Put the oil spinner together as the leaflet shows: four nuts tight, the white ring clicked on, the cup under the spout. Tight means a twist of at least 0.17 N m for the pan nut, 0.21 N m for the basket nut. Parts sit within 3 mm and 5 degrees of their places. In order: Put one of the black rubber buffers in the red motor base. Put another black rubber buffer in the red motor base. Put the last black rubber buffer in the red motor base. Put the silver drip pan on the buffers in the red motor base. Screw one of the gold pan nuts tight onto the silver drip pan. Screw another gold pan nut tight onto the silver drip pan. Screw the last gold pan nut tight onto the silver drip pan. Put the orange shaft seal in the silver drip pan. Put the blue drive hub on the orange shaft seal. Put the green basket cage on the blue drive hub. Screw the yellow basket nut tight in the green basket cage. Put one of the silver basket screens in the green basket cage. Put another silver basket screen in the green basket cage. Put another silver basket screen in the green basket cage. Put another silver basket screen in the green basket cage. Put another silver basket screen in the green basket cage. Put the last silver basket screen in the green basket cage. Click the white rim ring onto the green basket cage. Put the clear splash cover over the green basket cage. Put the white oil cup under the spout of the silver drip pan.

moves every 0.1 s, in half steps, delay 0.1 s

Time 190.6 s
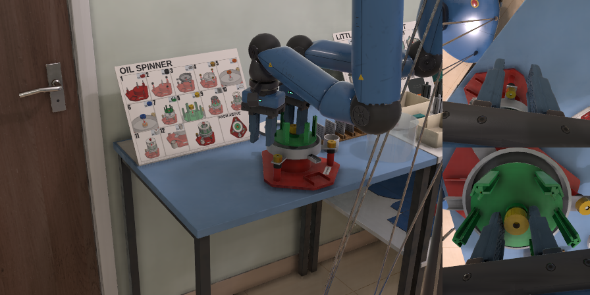C524 R551656623499600499427500569035e630600607 L524643573500600500414500551032e575599513

R500498500500388500500
R500498500500390500500
R500500500500390500500
R502500500500388500500
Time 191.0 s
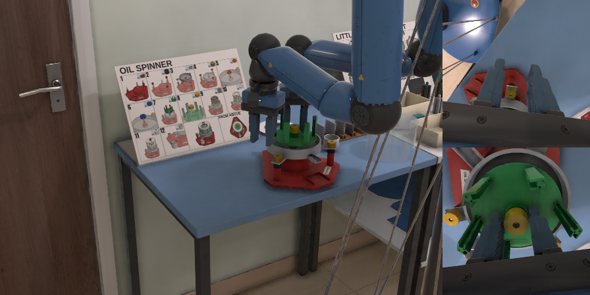C524 R551656623500600499400500492035e629599607 L524643573500600500414500551032e575599513

R500498500500390500500
R500500500500390500500
R500500500500390500500
R500500500500390500500
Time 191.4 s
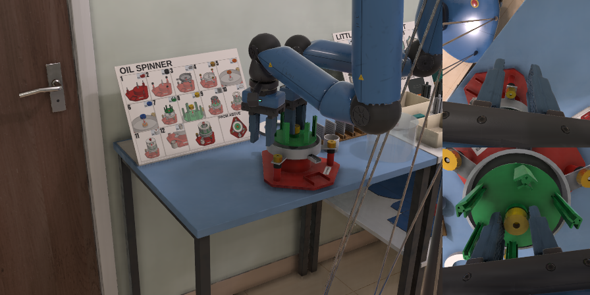C524 R551656623501600499440500420035e628599607 L524643573500600500414500551032e575599513

R500498500500390500500
R500498500500390500500
R500500500500388500500
R500500500500390500500
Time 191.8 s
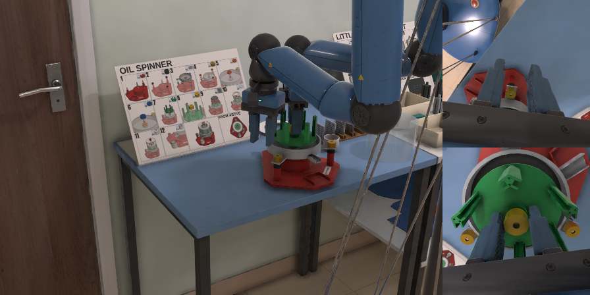C524 R551656623501600500519500402035e628599607 L524643573500600500414500551032e575599513

R500500500500390500500
R500500500500390500500
R500500502500390500500
R500498502500390500500
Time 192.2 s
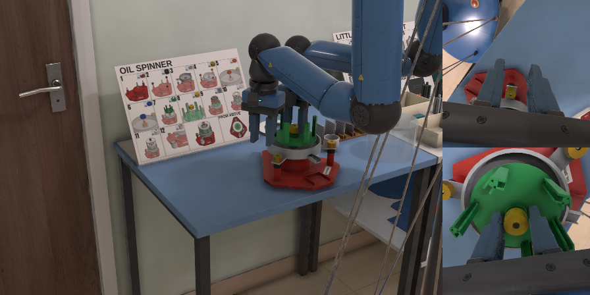C524 R551656623501600501586499449035e629599607 L524643573500600500414500551032e575599513

R500498500500390500500
R500500500500398500466
R500500500500436502500
hold
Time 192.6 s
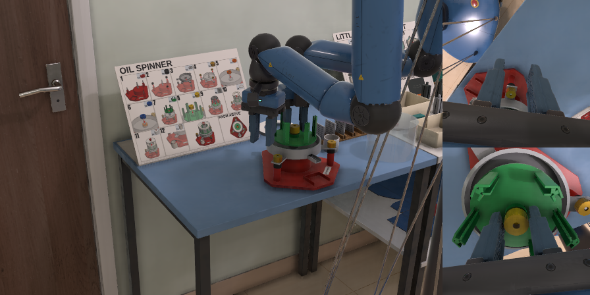C524 R551656623500600501596499528035e629599607 L524643573500600500414500551032e575599513

R500500500500498500500
hold
hold
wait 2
R502500500500546500500
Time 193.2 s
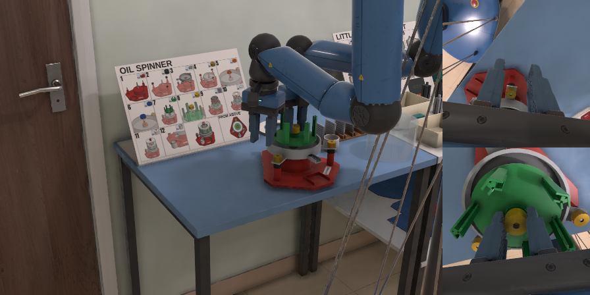C524 R551656623499600501593500537029e629600607 L524643573500600500414500551032e575599513

R502500500500592500500
R502500500500608500500
R502500500500610500500
R502500500500612500500
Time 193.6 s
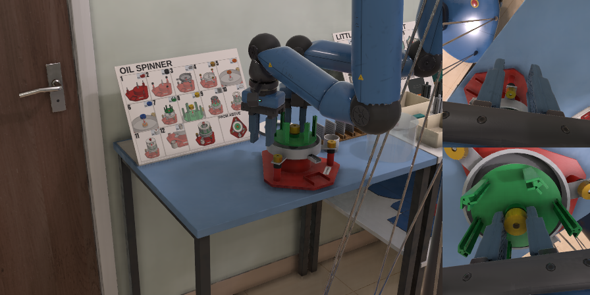C524 R551656623500600501599500483029e629600607 L524643573500600500414500551032e575599513

R500500500500610500500
R500500500500610500500
R500500500500612500500
R500500500500610500500
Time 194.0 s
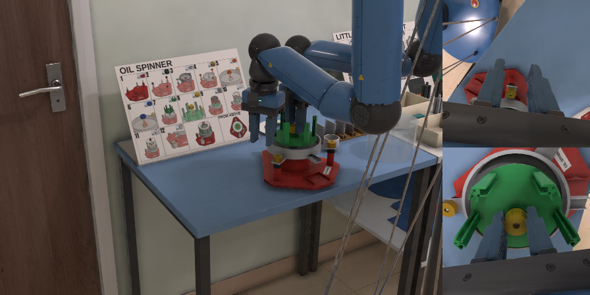C524 R551656623501600501553500415029e629599607 L524643573500600500414500551032e575599513

R500500500500610500500
R500500500500612500500
R500500500500610500500
R500500500500610500500
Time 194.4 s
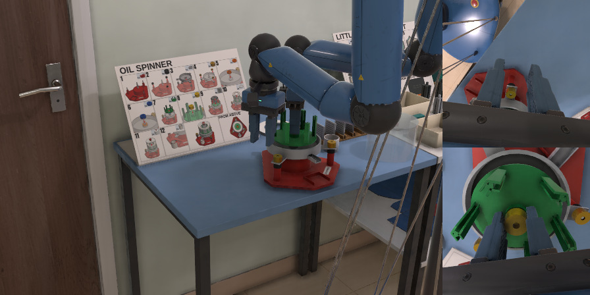C524 R551656623501600500472500404029e628599607 L524643573500600500414500551032e575599513

R500500500500610500500
R500500500500610500500
R500500500500612500500
R500500500500610500500
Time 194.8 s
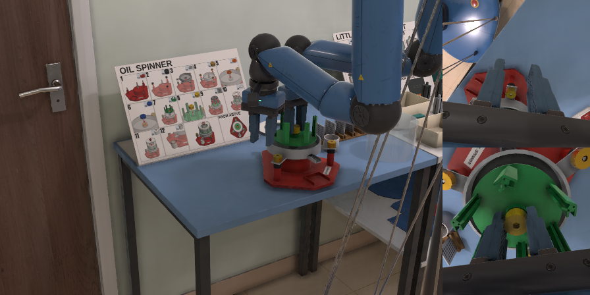C524 R551656623501600499410500457029e629599607 L524643573500600500414500551032e575599513

R500500500500610500500
R500500502500610500500
R500500502500610500500
R500500502500610500500
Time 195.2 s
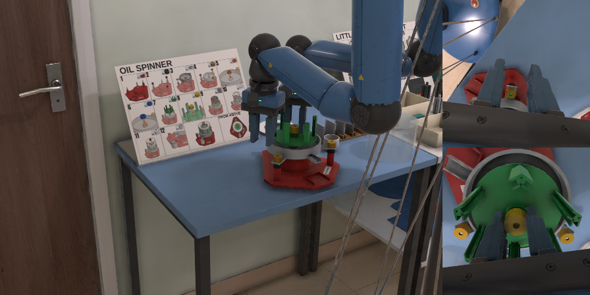C524 R551656623500600498408500538029e629600607 L524643573500600500414500551032e575599513

R500500502500610500500
R500500502500612500500
R500500502500604500515
R502500500500564500506
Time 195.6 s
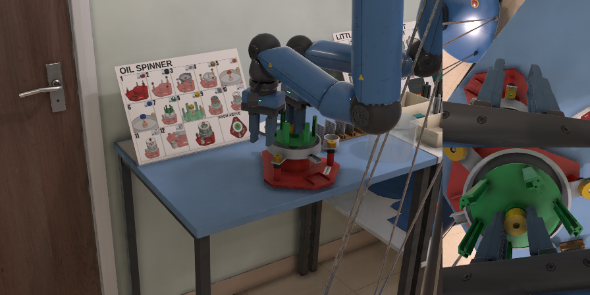C524 R550656623499600499476500597029e630600607 L524643573500600500414500551032e575599513

hold
hold
R502500500500500500500
R500500500
